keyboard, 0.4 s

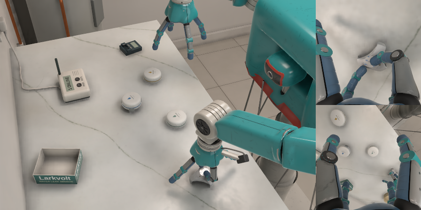R 59 559 831, 0 100 0, 34 0 -94, 126, tips 0 -73 123, 72 0 123, 0 72 123, -72 0 123. L 119 787 558, -1 100 6, 38 6 -92, 14, tips 0 13 110, 95 0 110, 0 -14 111, -93 0 112. Camera 811, 0 70 72, 100 0 0

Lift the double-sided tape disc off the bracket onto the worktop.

L> a2 w4 thumb 0 1 1 index -1 0 1 ring 1 0 0
